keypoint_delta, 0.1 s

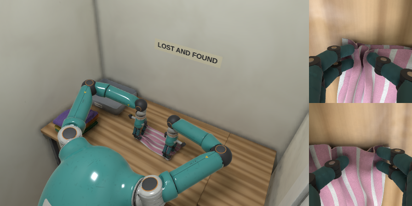R 131 1067 882, 0 100 -1, -58 -1 -82, 40, tips 0 -26 145, 12 31 146, -12 31 146. L -45 1067 1011, -1 100 0, 57 0 82, 17, tips 0 18 145, 12 -17 146, -12 -16 146. Base. Camera 1885, 2 63 78, 100 -4 0

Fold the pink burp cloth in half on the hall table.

R500499500497500496503500504t500500500i500499500m500499500 L500500500503500504498500496t500501501i500498501m500499500 B500500500
